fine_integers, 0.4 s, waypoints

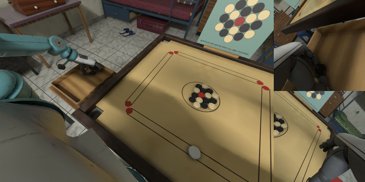R 526 -212 871, 0 0 -100, 100 0 0, 96, tips 15 -12 123, 21 106 124, 4 106 125. L 403 561 661, 0 0 -100, -90 44 0, 23, tips 17 -21 107, 17 -72 108, 6 -45 64. Camera 224 49 1139, 44 40 -81, 67 -74 0
52634,-21157,87055,22214,22213,2,9600,1502,-1191,12311,2122,10562,12426,403,10615,12531,40253,56068,66113,16584,-26665,3,2251,1662,-2114,10650,1708,-7249,10750,638,-4480,6403

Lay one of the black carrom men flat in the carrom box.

52642,-21161,87033,22218,22211,-9,9600,1501,-1190,12311,2123,10560,12426,403,10614,12531,40295,56024,67570,16580,-26660,-12,2288,1643,-2127,10652,1693,-7388,10825,638,-4380,6703
